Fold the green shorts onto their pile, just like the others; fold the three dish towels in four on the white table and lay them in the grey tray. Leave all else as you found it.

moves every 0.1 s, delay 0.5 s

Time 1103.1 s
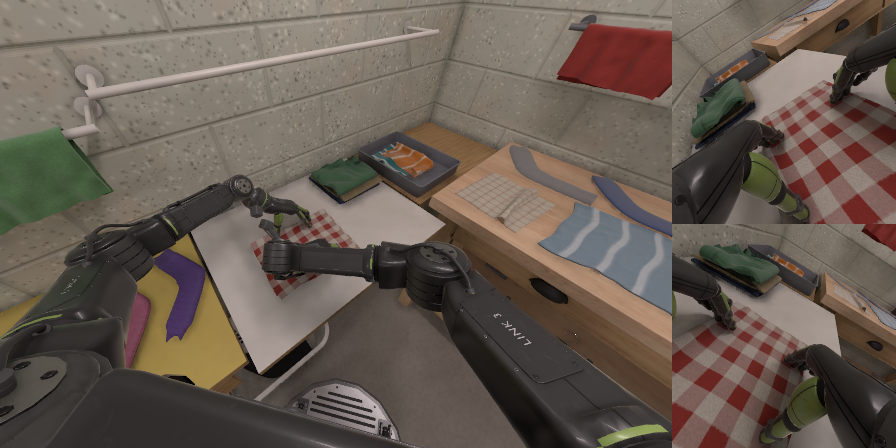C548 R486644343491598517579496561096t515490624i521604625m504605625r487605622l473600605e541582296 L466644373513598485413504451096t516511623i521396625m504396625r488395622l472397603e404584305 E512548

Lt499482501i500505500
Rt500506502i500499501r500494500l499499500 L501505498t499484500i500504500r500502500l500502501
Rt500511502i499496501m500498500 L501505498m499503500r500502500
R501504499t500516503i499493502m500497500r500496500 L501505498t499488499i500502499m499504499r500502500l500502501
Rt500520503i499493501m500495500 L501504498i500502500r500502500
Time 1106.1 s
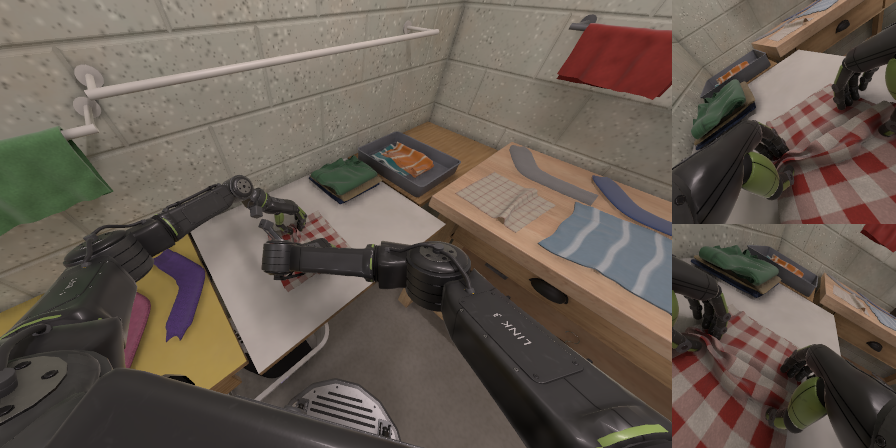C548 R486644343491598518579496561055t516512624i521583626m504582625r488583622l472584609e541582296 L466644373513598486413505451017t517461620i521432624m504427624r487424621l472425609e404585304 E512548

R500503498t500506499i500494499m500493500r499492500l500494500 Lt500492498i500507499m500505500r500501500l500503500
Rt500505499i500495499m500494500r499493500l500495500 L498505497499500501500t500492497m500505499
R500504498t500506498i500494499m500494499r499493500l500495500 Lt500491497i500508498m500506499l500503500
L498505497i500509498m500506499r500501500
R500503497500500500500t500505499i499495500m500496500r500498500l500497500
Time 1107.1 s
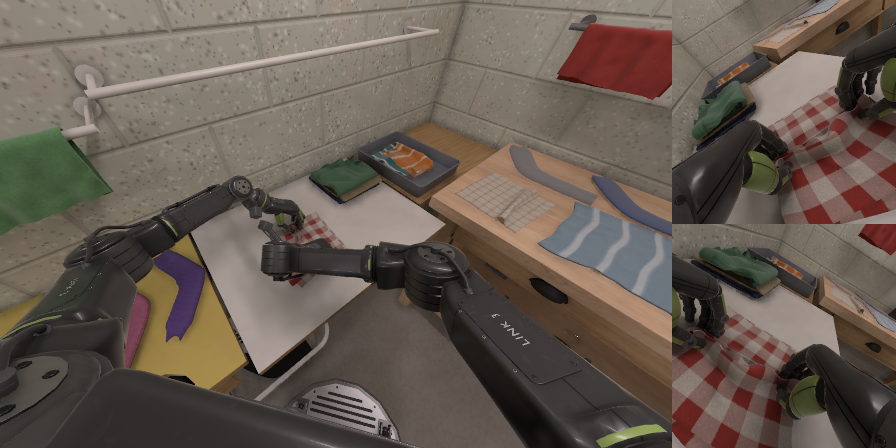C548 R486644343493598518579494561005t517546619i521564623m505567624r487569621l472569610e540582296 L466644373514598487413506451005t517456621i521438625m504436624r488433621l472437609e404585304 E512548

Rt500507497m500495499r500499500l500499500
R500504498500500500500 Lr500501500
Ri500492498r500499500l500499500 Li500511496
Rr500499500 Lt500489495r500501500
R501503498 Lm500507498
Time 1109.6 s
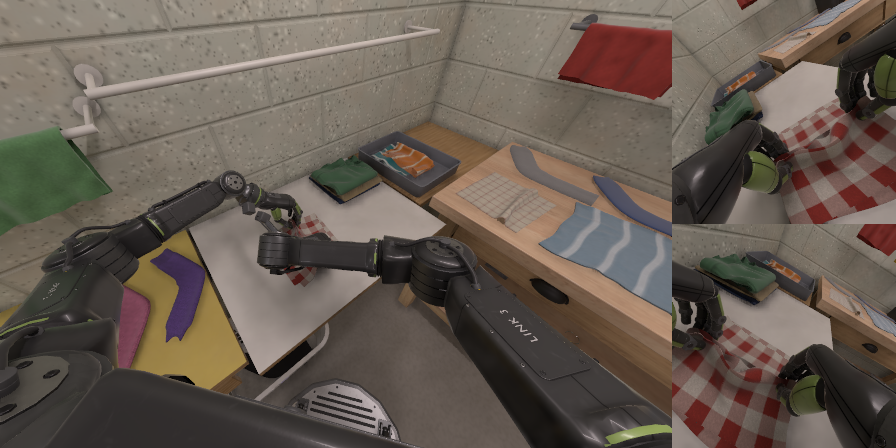C548 R486636342491598517579496561001t517547620i521562625m504563624r488564621l473562610e543580297 L466636371519598490414512451003t517457621i521439625m504439625r488439620l472441609e400583301 E512548

R503482492e505489504 L502482492501500498500
R503483492r500499500e502483505 L503482492501500498500i499511497
R504485491499500501500i500490497e505484504 L504484491501500498500
R505485490e505488503 L504485490501500498500t501487494i499511496m500507498
R506486489499500501500r500499500e507492502 L506486489501500498500t501486494i500511496l500501500
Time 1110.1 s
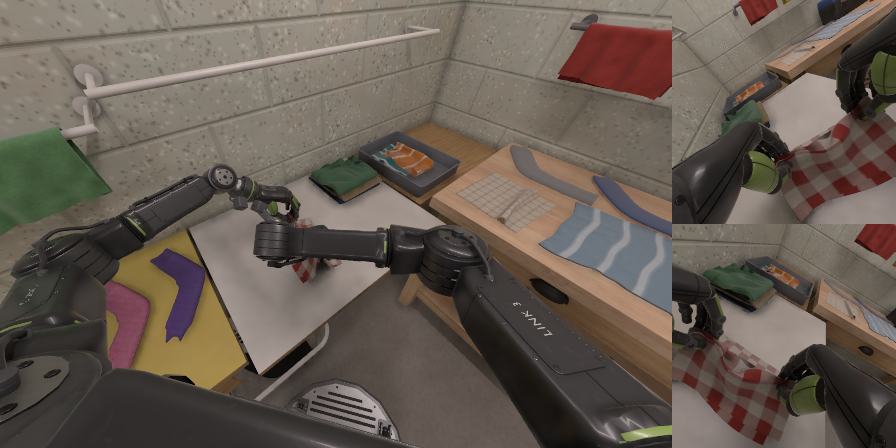C548 R487626339489598517578499562001t517547620i521562625m504563625r488563621l473561610e546575299 L466626369524597494415518450003t517457621i521439625m504439625r488439620l472441609e395580298 E512548

R506488488e505488503 L506487488501500498500
R506488489499500501500l500499500e505485503 L506488488
R506490489r500499500e506489502 L506490488501500499500i499512496m501507497
R506491489e505492501 L506490489
R506493490t500511495e504493501 L506493490500500499500
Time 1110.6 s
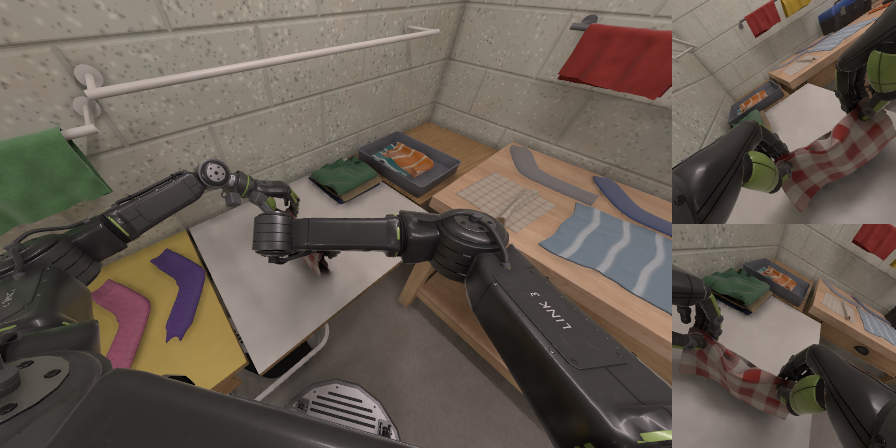C548 R488618335487598516578501562000t517547621i521562625m504562625r488562621l473561610e549569301 L468618364528596496416522450002t517457622i520440625m504440625r488439620l472442609e391577295 E512548

R504494494r500499500e502493501 L504495494t501485494
hold
hold
Rr500499500 Ll501501500
hold
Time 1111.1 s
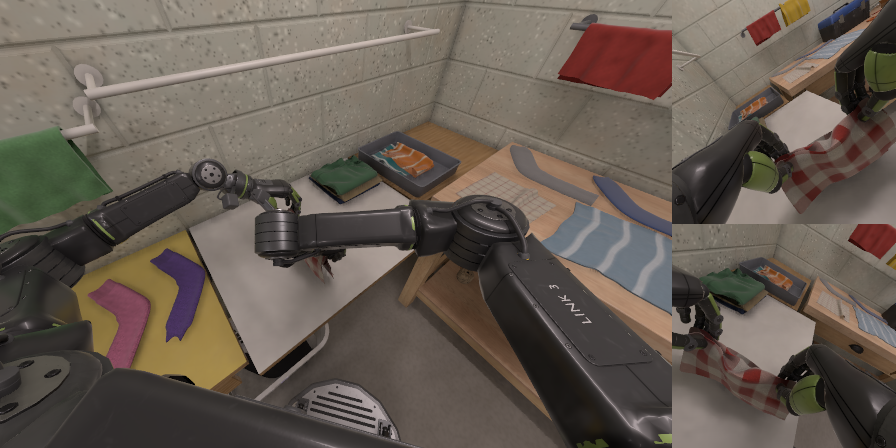C548 R491613330486598515578502562000t517547621i521562625m504562625r488561621l473560610e553563302 L471613359530595497417525450002t517457622i520440625m504440625r488439620l472443609e388575292 E512548

R501499498500500501500
Rr500499500
hold
hold
Rr500499500
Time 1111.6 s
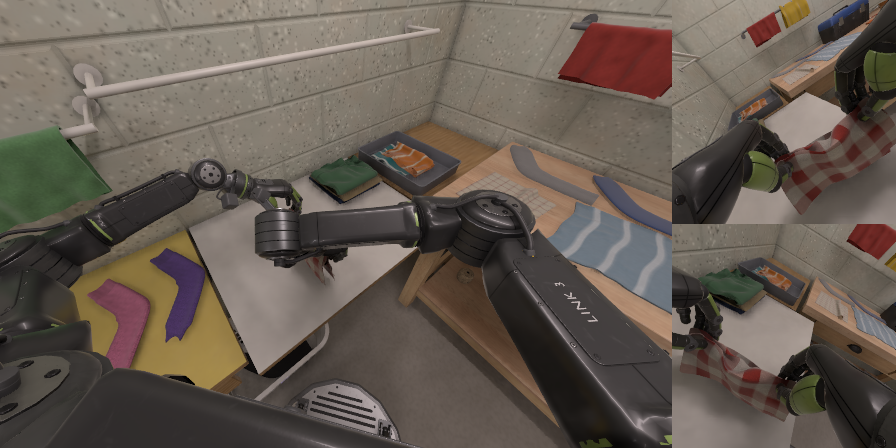C548 R492612329486598515578502562000t517547621i521562625m504562625r488560621l473560610e554561302 L471612358530595497417525450002t517457622i520440625m504440626r488439620l472443609e387574292 E512548

hold
Rr500499500
Rr500499500
hold
Rr500499500
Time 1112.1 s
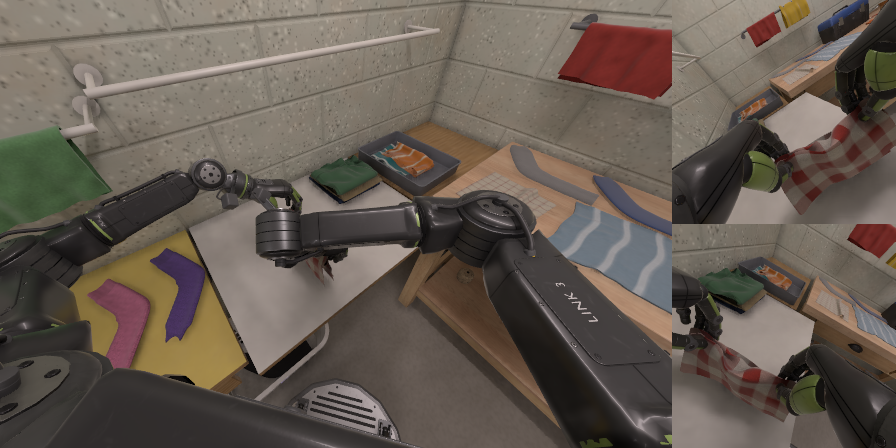C548 R492612329485598514578503562000t517547621i521562625m504562625r488559621l473560610e554561302 L471612358530595497417525450002t517457622i520440625m504440626r488439620l473444609e387574292 E512548

Rr500498500
hold
hold
hold
Rr500501500
hold
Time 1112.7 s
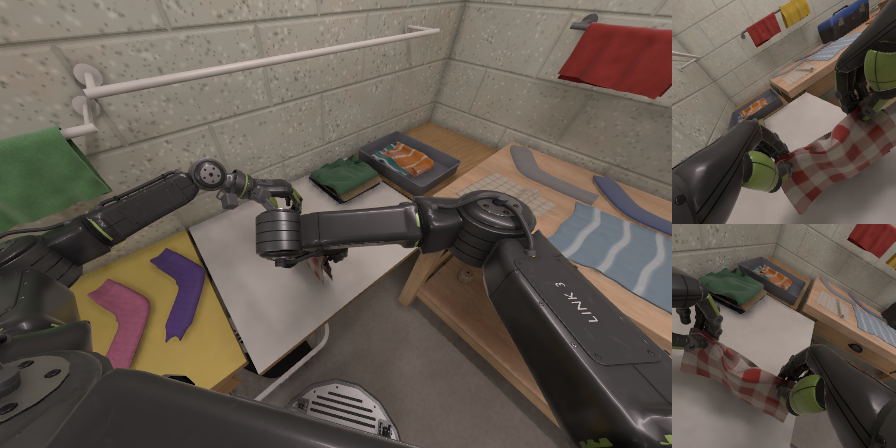C548 R492612329485598514578503562000t517547621i521562625m504562625r488558621l473560610e554561302 L471612358530595497417525450002t517457622i520440625m504440626r488439620l473444609e387574292 E512548

hold
Rr500498499
hold
hold
hold
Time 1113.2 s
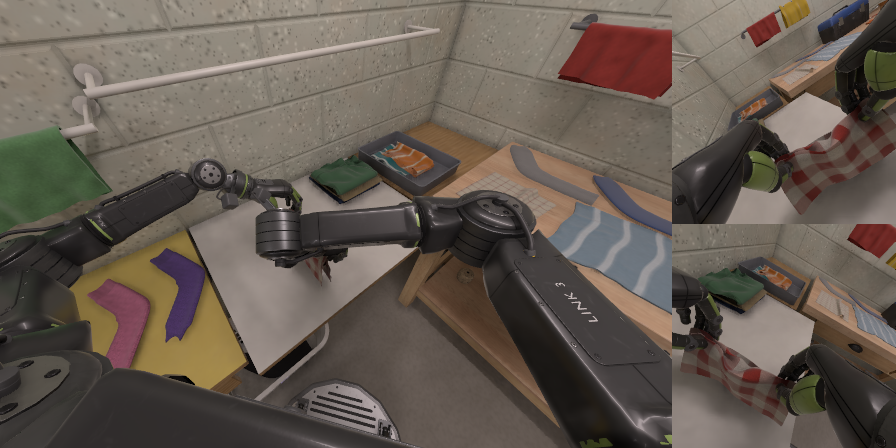C548 R492612329485598514578503562000t517547621i521562625m504562625r488556621l473560610e554561302 L471612358530595497417525450002t517457622i520440625m504440626r488439620l473444609e387574292 E512548

hold
hold
hold
hold
R496502495 L497500496501500500500
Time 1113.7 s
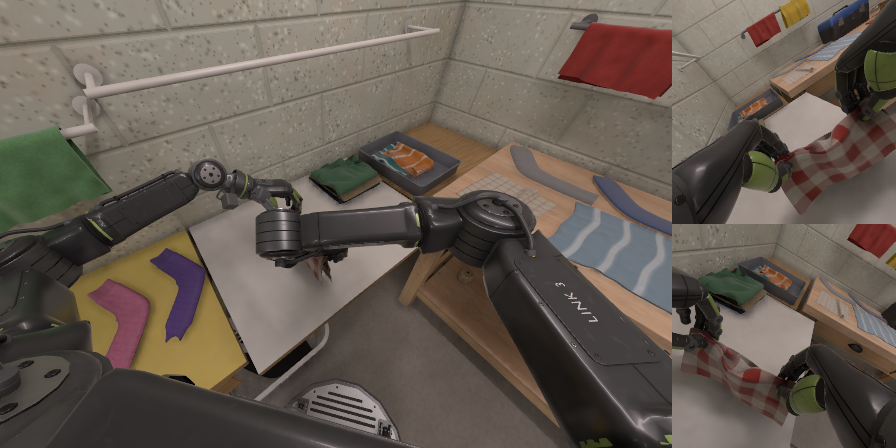C548 R492612329485598514578503562000t517547621i521562625m504562625r488556621l473560610e554561302 L471612358530595497417525450002t517457622i520440625m504440626r488439620l473444609e387574292 E512548

R492506492500500501500 L493503495
R495508494 L496506497
R504510501499500501500 L504509502
R522515514 L522515514e518511518
R539520527 L540520527
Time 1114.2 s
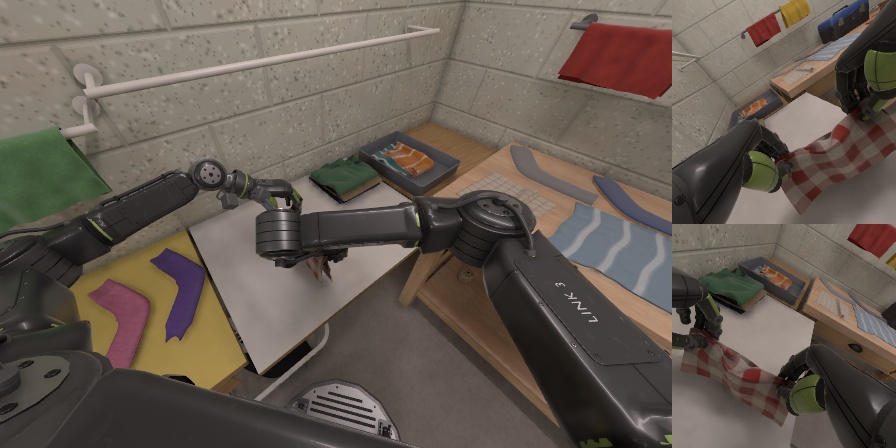C548 R491612329485598514578503562000t517547621i521562625m504562625r488556621l473560610e554561302 L471612358530595497417525450002t517457622i520440625m504440626r488439620l473444609e387574292 E512548

R550523534499500501500 L550523534
R551523534 L551524534501500500500
R548524532500500501500 L548524532
R543524529 L543524529
R537523525500500501500 L537523525
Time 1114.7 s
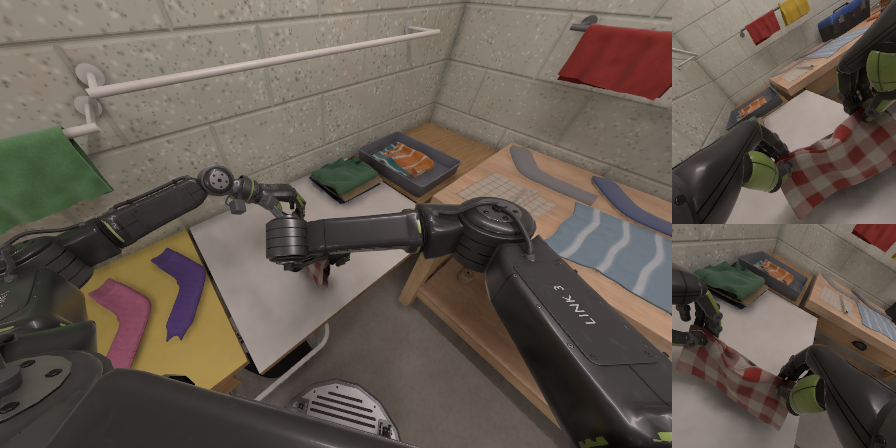C548 R496619332484598514578504562000t517547621i521562625m504562625r488556621l473560610e557564302 L476618362530595498417525451002t517457622i520440625m504440626r488439620l473444609e390576294 E512548

R531522521 L530522521
R522517514500500501500 L521517515
R514512508 L514512509
R508506503 L507506503
L502501500
